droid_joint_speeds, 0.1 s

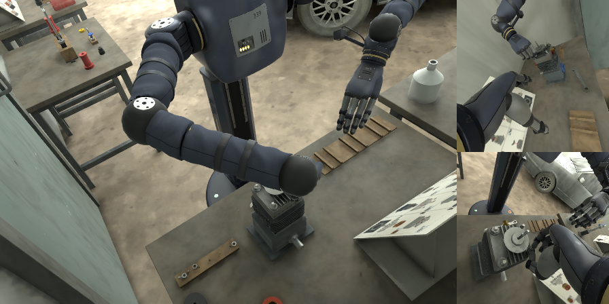R joints 95 35 -106 74 134 -85 -103, 522 -165 209, 1 0 -100, -71 71 -1, 2, tips 18 34 106, 19 58 109, 7 45 70, -10 41 63, -21 40 57. L joints 83 57 -86 126 82 -43 9, 440 76 248, 3 -19 -98, -47 87 -18, 96, tips 15 14 122, 21 -109 123, 4 -109 124, -13 -109 121, -28 -107 100. Torso joints 701. Base. Camera 896 -456 894, -63 25 -74, 52 84 -16

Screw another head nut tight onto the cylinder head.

[0.00, -0.01, 0.00, 0.00, 0.00, 0.00, 0.01, 0.93, 0.004, -0.022, 0.000, -0.005, 0.021, -0.002, 0.000, 0.000, 0.000, 0.000, 0.000, 0.000, 0.000, 0.000, 0.000, 0.00, 0.01, 0.00, 0.00, 0.01, 0.01, -0.01, 0.00, 0.000, 0.000, 0.000, 0.000, 0.000, 0.000, 0.000, 0.000, 0.000, 0.000, 0.000, 0.000, 0.000, 0.000, 0.000, 0.000, 0.000, 0.000, 0.00]
